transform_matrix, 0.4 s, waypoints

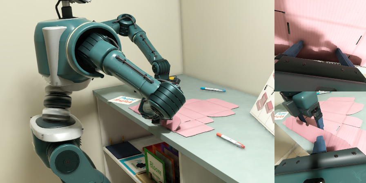R 355 -87 837, 62 61 -49, 70 -71 0, 0. L 403 10 815, 1 0 -100, -1 -100 0, 110. Base. Camera -323 -1408 1338, 38 89 -25, 91 -41 -8
right matrix: 0.345 0.703 0.623 0.355 0.346 -0.712 0.612 -0.087 0.873 0.005 -0.488 0.837; gripper: 0.000
left matrix: 1.000 -0.010 0.005 0.403 -0.010 -1.000 0.000 0.010 0.005 0.000 -1.000 0.815; gripper: 0.110
base: 0.000 0.000 0.000

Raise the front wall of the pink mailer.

right matrix: 0.359 0.698 0.620 0.357 0.350 -0.716 0.604 -0.087 0.865 0.000 -0.502 0.829
left matrix: 1.000 0.001 0.002 0.402 0.001 -1.000 0.000 0.011 0.002 0.000 -1.000 0.807
